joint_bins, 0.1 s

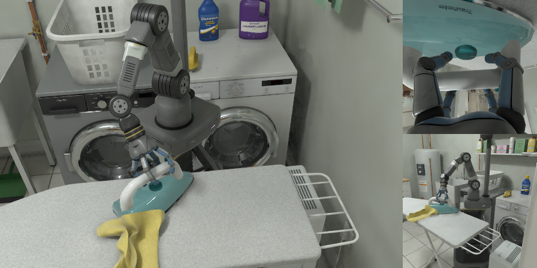R joints 76 12 127 58 43 -160, 232 -301 998, 61 -7 -79, 63 64 43, 78, tips 0 -48 123, 43 0 123, 0 43 123, -43 0 123. Torso joints 230. Camera 891 -880 1816, -51 61 -61, 78 63 -3

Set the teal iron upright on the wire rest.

128 128 128 128 128 128 141 128 129 128 127 128 128 128 127 128 129 128 128 128
